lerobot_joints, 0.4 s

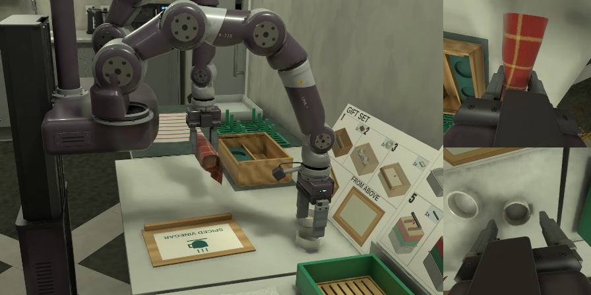R joints 9 57 25 74 0 25 -9, 496 -256 913, 0 0 -100, 1 -100 0, 85. L joints -21 25 36 120 -5 -1 -64, 300 96 990, 0 0 -100, -100 0 0, 46. Torso joints 871. Base. Camera 30 -1201 1486, 23 91 -35, 97 -24 2
{"right_j1.pos": 8.7, "right_j2.pos": 56.7, "right_j3.pos": 25.2, "right_j4.pos": 73.6, "right_j5.pos": -0.5, "right_j6.pos": 24.5, "right_j7.pos": -8.7, "right_grip.pos": 90, "left_j1.pos": -21.3, "left_j2.pos": 24.6, "left_j3.pos": 36.3, "left_j4.pos": 119.7, "left_j5.pos": -4.7, "left_j6.pos": -1.0, "left_j7.pos": -64.0, "left_grip.pos": 49, "t1.pos": 870.8, "forward.pos": 0.0, "left.pos": 0.0, "turn_left.pos": 0.0}

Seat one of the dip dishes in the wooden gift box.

{"right_j1.pos": 8.8, "right_j2.pos": 56.6, "right_j3.pos": 25.3, "right_j4.pos": 73.7, "right_j5.pos": -0.5, "right_j6.pos": 24.2, "right_j7.pos": -8.7, "right_grip.pos": 90, "left_j1.pos": -5.6, "left_j2.pos": 28.8, "left_j3.pos": 28.9, "left_j4.pos": 108.6, "left_j5.pos": 0.5, "left_j6.pos": 13.1, "left_j7.pos": -84.3, "left_grip.pos": 38, "t1.pos": 870.9, "forward.pos": 0.1, "left.pos": 0.1, "turn_left.pos": 0.0}
